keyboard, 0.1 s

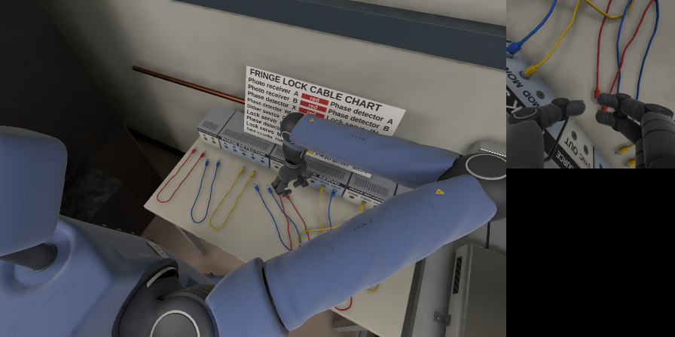R 94 926 502, 2 100 0, -91 2 -42, 16, tips 0 -20 159, 15 19 160, -15 19 160. Base. Camera 1001, -6 84 54, 100 7 0

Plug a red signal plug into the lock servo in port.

> a7 w3 q1 x1
